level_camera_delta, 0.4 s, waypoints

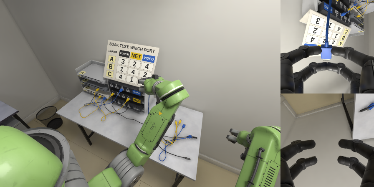R 509 594 300, 33 86 39, -77 0 64, 40, tips 18 -28 131, 18 28 130, -18 28 131, -18 -28 131. L 35 358 489, -25 45 86, -96 0 -28, 15, tips 18 13 130, 18 -17 131, -18 -5 132, -18 5 132. Base. Head 25 41. Camera 1653, 0 66 75, 100 0 0

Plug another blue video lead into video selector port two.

R500500501501499500499i500500500m500500500r500500500 L490570540487490496485t500492495i505513493m500516490r500485491 B500500500 E499500
